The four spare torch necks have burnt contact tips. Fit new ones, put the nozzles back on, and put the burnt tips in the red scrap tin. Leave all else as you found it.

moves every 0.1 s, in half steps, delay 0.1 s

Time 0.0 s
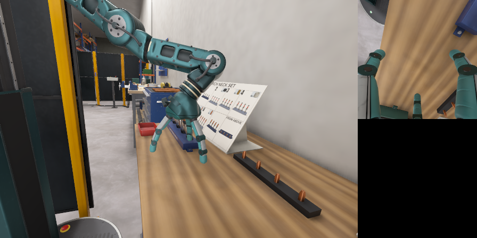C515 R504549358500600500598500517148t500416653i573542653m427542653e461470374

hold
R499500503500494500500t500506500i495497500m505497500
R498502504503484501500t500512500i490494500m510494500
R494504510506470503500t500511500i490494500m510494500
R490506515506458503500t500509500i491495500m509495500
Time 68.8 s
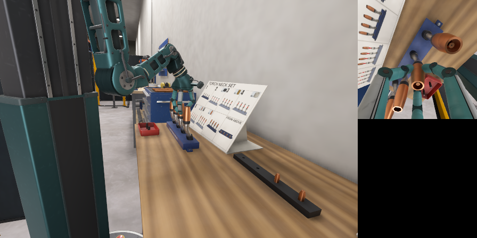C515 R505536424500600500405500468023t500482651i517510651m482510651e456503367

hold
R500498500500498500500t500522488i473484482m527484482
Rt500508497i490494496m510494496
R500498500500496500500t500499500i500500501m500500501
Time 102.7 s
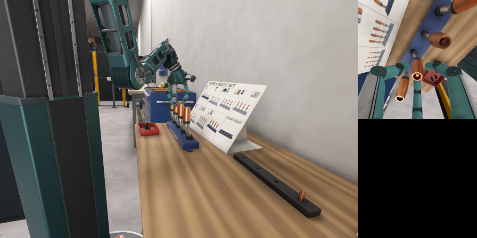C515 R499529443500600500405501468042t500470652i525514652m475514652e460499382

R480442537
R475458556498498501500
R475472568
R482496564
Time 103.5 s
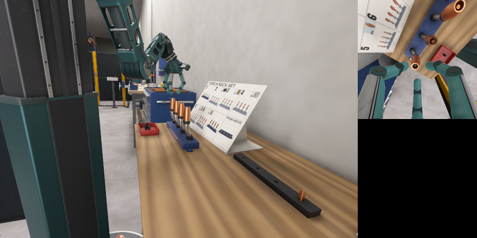C515 R493520462500600499406500467043t500470652i525515652m475515652e461492399

R500562500
R500546500
R500532500
R499516498
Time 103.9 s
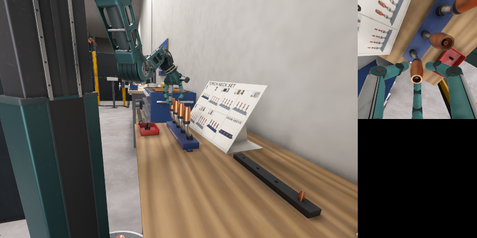C515 R493533463500600500406500466043t500470652i526515652m475515652e460494395

hold
R500500500
hold
Rt500502500i498499500m501499500
Rt500504500i496498500m503498500
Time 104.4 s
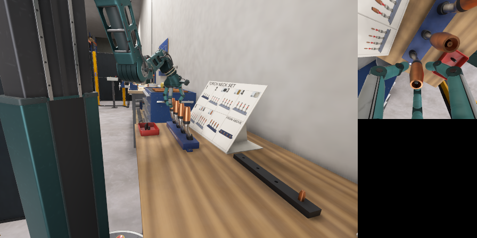C515 R493536462500600500406500466043t500470652i526515652m475515652e460495395

Rt500504500
Rt500504500i496498500m503498500
Rt500504500i496498500m503498500
Rt500504500i496498500m503498500
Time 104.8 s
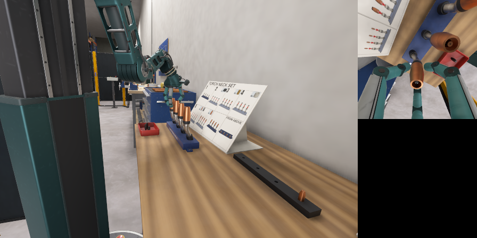C515 R493536463500600500406500466034t500475652i521512652m478513652e460495395

Rt500504500i496498500m503498500
Rt500499500i496498500m503498500
Ri501500500m503498500
Rt500501500i499499500m501500500
Rt500514495i485491492m514492493
Rt500523490i474485484m524486485
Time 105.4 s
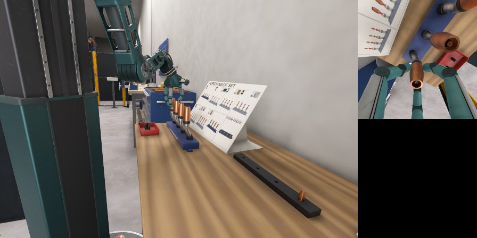C515 R493535463500600500406500466028t500476653i519511653m481511652e460495395

R500498500t500519491i477487486m522487487
R500488500t500521489i474485483m524486484
R500476500t500524487i471484480m527484481
R500458500t500527485i468482477m530483478
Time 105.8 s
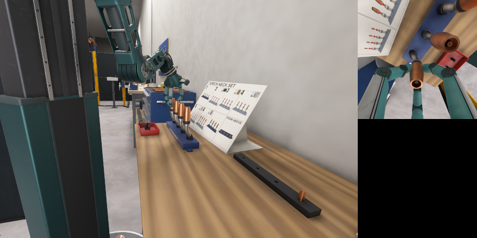C515 R493535463500600500406500466024t500478652i517510652m483510651e460495395

R500442500t500529483i466480473m533481475
R498436497
R496434493
R487450486
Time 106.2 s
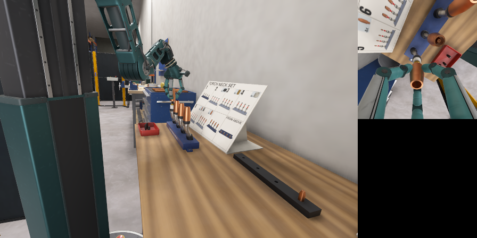C515 R493523462500600501406500466023t500479652i517510652m483510651e461493397

R475476473498502501500
R461502449
R450520430
R449534416500502500500
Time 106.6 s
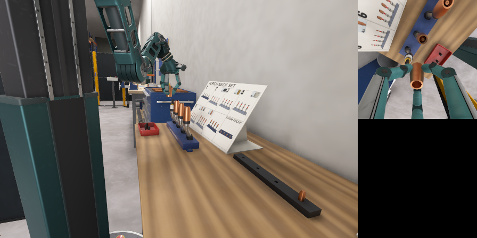C515 R488519457500600500406500467023t500479652i517510652m483510651e459495395

R457540411
R471548408498504501500
R481552409
R492558412
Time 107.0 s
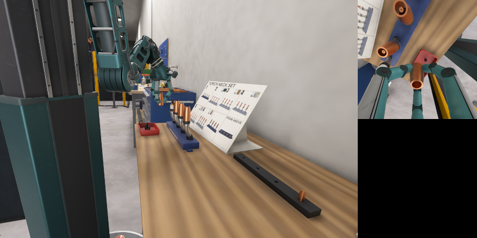C515 R478529436500600500405500469023t500479652i517510652m483510651e453502376

R500564417500502500500
R507572422
R511580431500502500500
R513588446
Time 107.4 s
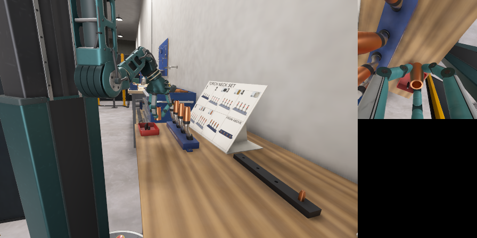C515 R479543419500600500405500470023t500479652i517510652m483510651e450504354

R510588462
R506574478499502498500
R503556489
R501536497500500500500
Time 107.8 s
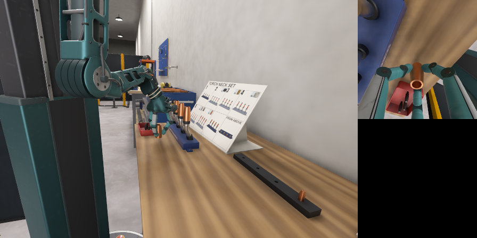C515 R480560412500600500404500471023t500479652i517510652m483510651e446502343

R500522500i465481473m533482475
Ri465482473m533482475
Ri465482473m533482475
Ri465482473m533482475
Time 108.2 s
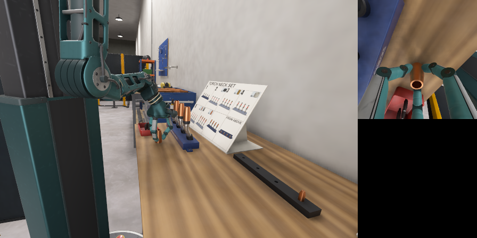C515 R480564412500600500404500471023t500479652i517510652m483510651e446502343

R500500500i465482473m533482475
Rt500522488i472486481m526486483
Rt500508497i490495496m510495496
R500500500500498500500t500499500i500500501m500500501
R500500500500496500500t500499500i501500500m499500500
R500500500500496500500t500499499i501501499m499501499
